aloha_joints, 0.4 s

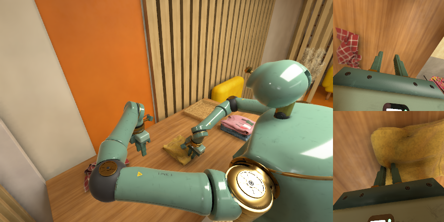R joints 90 16 -101 105 -149 96 -25, 470 -16 777, 24 0 -97, 97 0 24, 16. L joints 117 50 -97 99 -118 113 -79, 529 268 972, 0 0 -100, -100 0 0, 32. Torso joints 230. Base. Camera 37 504 1477, 67 -55 -50, -66 -75 -6
[2.037, 0.879, -1.687, 1.725, -2.056, 1.976, -1.379, 0.29, 1.571, 0.276, -1.759, 1.828, -2.602, 1.676, -0.439, 0.15, 0.230, 0.000, 0.000, 0.000]

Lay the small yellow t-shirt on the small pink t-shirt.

[2.034, 0.878, -1.688, 1.723, -2.056, 1.974, -1.379, 0.29, 1.616, 0.262, -1.839, 1.863, -2.655, 1.627, -0.326, 0.07, 0.231, 0.000, 0.000, 0.000]
